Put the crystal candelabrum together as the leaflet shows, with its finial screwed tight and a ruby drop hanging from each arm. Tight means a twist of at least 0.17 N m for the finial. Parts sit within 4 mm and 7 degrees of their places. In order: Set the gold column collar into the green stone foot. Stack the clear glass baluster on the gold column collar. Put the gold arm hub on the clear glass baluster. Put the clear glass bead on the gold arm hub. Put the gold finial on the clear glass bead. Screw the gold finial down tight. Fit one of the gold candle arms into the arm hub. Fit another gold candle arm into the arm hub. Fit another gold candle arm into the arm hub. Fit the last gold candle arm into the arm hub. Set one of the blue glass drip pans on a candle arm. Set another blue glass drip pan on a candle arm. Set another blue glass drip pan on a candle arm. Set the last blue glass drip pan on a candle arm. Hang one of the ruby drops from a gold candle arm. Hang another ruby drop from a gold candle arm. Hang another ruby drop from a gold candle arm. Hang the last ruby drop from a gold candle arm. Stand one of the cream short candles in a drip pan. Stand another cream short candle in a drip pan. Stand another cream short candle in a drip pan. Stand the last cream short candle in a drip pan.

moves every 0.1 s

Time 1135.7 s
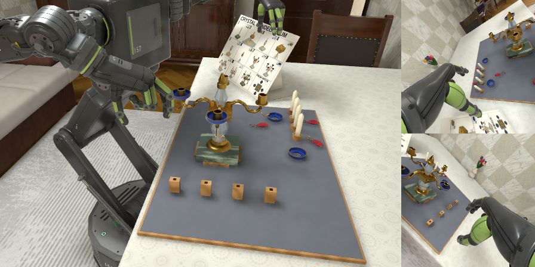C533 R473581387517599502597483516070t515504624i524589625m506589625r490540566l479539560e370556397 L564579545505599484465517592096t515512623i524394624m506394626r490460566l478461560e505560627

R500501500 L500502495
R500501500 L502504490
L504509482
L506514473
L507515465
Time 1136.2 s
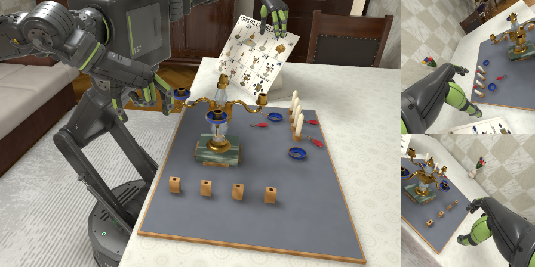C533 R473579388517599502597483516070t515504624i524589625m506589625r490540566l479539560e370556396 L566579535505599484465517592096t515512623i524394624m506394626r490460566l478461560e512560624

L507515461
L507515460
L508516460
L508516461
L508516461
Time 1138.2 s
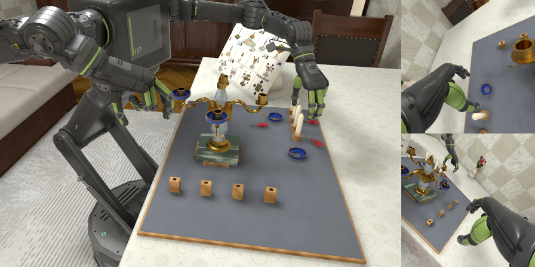C533 R473581387517599503597483516070t515504624i524589625m506589625r490540566l479539560e370556397 L579615456499600499467501595074t515496624i524408626m506407625r490460566l479461560e551570554

L502535485501501500500t500493500l500500499
L502538490t500499500i500502500l500499500
L502539493501500500500t500501500m500501500
L501536496e497511490
L500530497
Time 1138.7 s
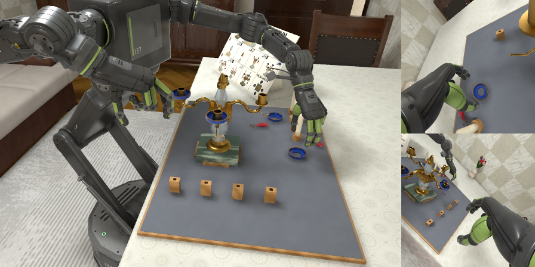C533 R473581387517599503597483516070t515504624i524589625m506589625r490540566l479539560e370556397 L580634451498600501468499595070t515495624i523410626m507410625r490460566l479460560e549579546

L500522499t500501500
L500514501
L500506501
hold
hold
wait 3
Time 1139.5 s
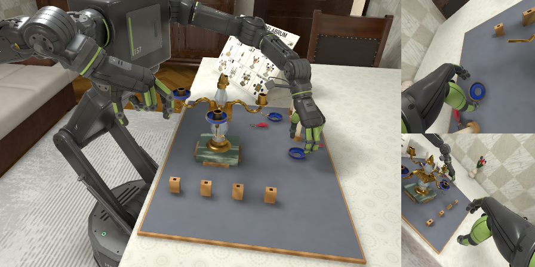C533 R473581387517599503597483516070t515504624i524589625m506589625r490540566l479539560e370556397 L580639451498600501468499595070t515495624i523410626m507410625r490460566l479460560e549582545

L500500502
hold
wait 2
L500502501
L500504501
L500508501
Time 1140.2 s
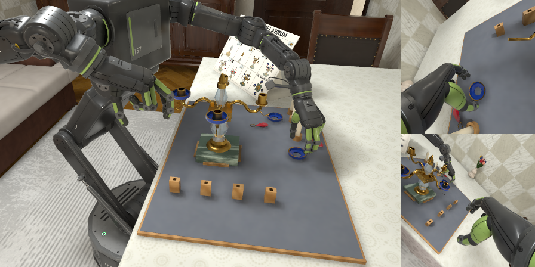C533 R473581387517599503597483516070t515504624i524589625m506589625r490540566l479539560e370556397 L580640451498600501468499595070t515495624i523410626m507410625r490460566l479460560e549582545

L500511502
L499513502
L500514501
L500513500
L499512501
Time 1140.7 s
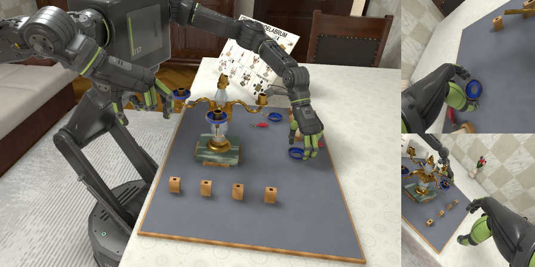C533 R473581387517599503597483516070t515504624i524589625m506589625r490540566l479539560e370556397 L580646451498600501468499595070t515495624i523410626m507410625r490460566l479460560e547586544

L499509501
L499506501
hold
hold
L500501501t500495500i500504500m500505500
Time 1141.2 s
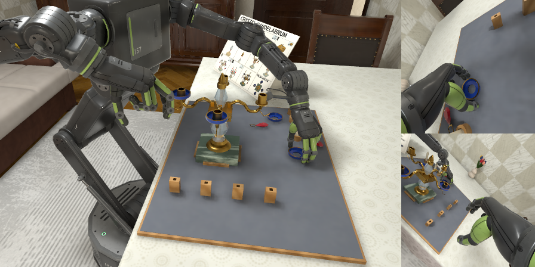C533 R473581387517599503597483516070t515504624i524589625m506589625r490540566l479539560e370556397 L580649451498600500468499595070t515495624i523411626m507410625r490460566l479460560e547587544

hold
Li500504500m500505500
Lt500496500i500504500m500505500
Lt500496500i500505500m500505500
Lt500496500i500504500m500505500
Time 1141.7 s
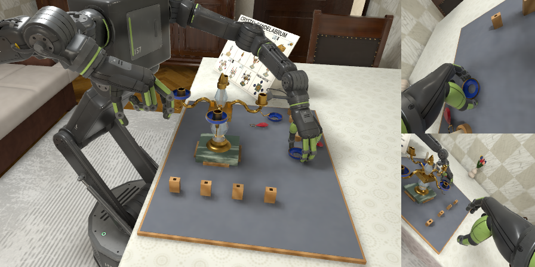C533 R473581387517599503597483516070t515504624i524589625m506589625r490540566l479539560e370556397 L580649451498600500468499595055t515488624i523418626m507419625r490460566l479460560e547587543

Lt500496500i500505500m500505500
Lt500496500i500505500m500505500
Lt500499500i500501500m499500500
Lt500493500i500502500m500501500r500500499l500500499
Lt501487498i500504499m500504499r500500497l500500497
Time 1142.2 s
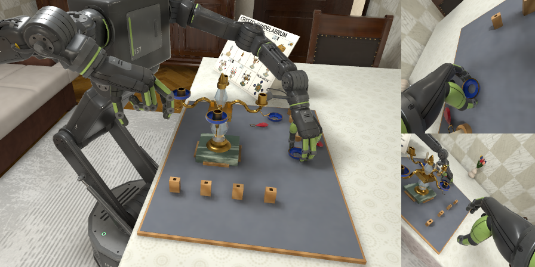C533 R473581387517599503597483516070t515504624i524589625m506589625r490540566l479539560e370556397 L580648451498600500468499595051t515487625i524420626m506421625r490460565l479460559e547587544

Lt501485498i499506499m500506499
Li499507499r500500497l501500497
Lt500486498i499510499m500509498r500500497
Ll501499498
Lr500500497l500500498
hold
Li499508499r500499497l500500498
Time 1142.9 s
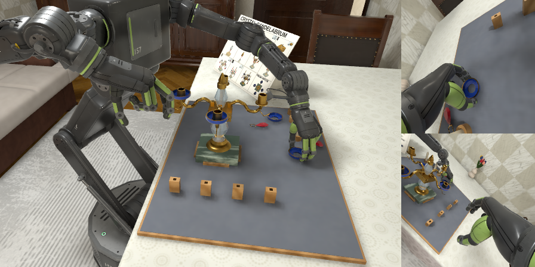C533 R473581387517599503597483516070t515504624i524589625m506589625r490540566l479539560e370556397 L580649451498600500468499595049t515486624i524420625m506422625r490460559l479460554e547587543

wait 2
L500500501r500499499l500499498
L500498501
L500495501
L500493501r499499499l500499500
L499491501
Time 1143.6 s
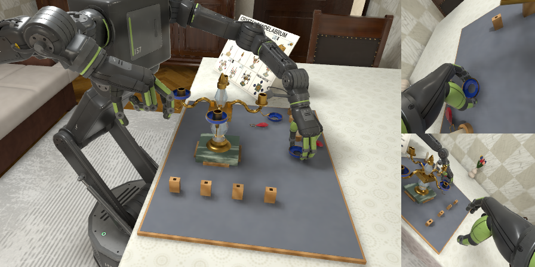C533 R473581387517599503597483516070t515504624i524589625m506589625r490540566l479539560e370556397 L580647451498600501468499595049t515486624i524420625m506422625r490458556l478459551e547586544

L499490501
L500490501
L500492501
L500495501
L500497501e502492500
